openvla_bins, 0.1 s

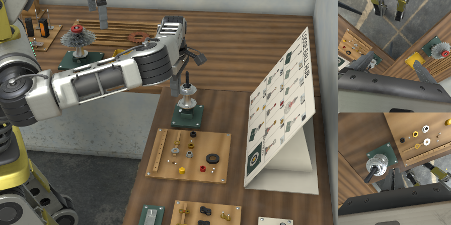R 19 -62 1639, 3 80 59, -34 57 -75, 5. L -201 -274 1589, 3 80 60, -37 -55 75, 110. Base. Camera 1046, -3 -80 -60

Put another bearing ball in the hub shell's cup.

129 118 135 127 126 126 14 128 128 128 128 128 128 255 128 128 128
